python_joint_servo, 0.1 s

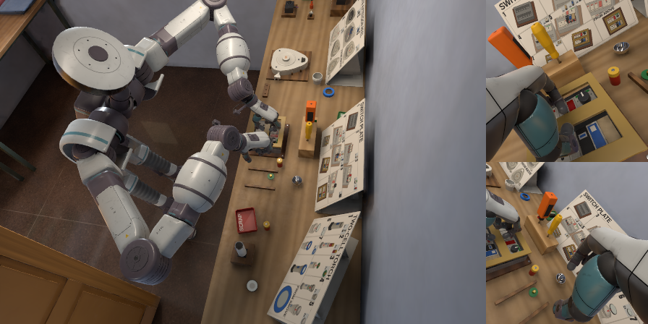R joints 120 49 -84 125 69 -69 47, 639 -50 254, 0 0 -100, 84 54 0, 41, tips 21 16 153, 21 101 155, 9 54 93. L joints 129 61 -119 130 44 -60 87, 623 196 80, -2 -8 -100, -100 0 2, 10, tips 25 -35 134, 26 -76 136, 9 -56 79. Torso joints 431. Base. Camera 845 -699 1335, -21 48 -85, 97 20 -13
right.servo_j([2.094, 0.855, -1.461, 2.179, 1.213, -1.203, 0.818])
right.gripper.move(0.041)
right.move_thumb(0.021, 0.016, 0.153)
right.move_index(0.021, 0.101, 0.155)
right.move_middle(0.009, 0.054, 0.093)
left.servo_j([2.252, 1.063, -2.082, 2.277, 0.760, -1.041, 1.519])
left.gripper.move(0.010)
left.move_thumb(0.025, -0.035, 0.134)
left.move_index(0.026, -0.076, 0.136)
left.move_middle(0.009, -0.056, 0.079)
torso.move(0.431)
base.move(0.000, 0.000, 0.000)

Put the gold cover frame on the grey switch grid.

right.move_middle(0.009, 0.055, 0.092)
left.servo_j([2.234, 1.072, -2.078, 2.271, 0.749, -1.013, 1.526])
left.gripper.move(0.000)
left.move_thumb(0.026, -0.047, 0.129)
left.move_index(0.028, -0.065, 0.131)
left.move_middle(0.009, -0.055, 0.080)
